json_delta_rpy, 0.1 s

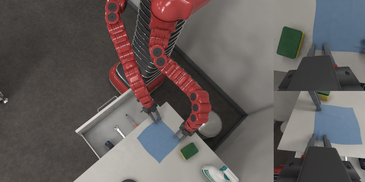R 386 523 187, -2 73 -69, 100 3 0, 27. L 368 682 187, 42 9 -90, 20 -98 0, 27. Camera 739 561 1395, -29 -21 -93, -75 66 9

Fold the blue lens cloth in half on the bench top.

{"right": {"position": {"x": 2.1, "y": 0.1, "z": 0.0}, "rotation": {"roll": -0.1, "pitch": -0.3, "yaw": 0.1}, "grip": 0.30}, "left": {"position": {"x": 0.8, "y": -0.2, "z": 0.0}, "rotation": {"roll": -0.1, "pitch": 0.2, "yaw": 0.0}, "grip": 0.30}}
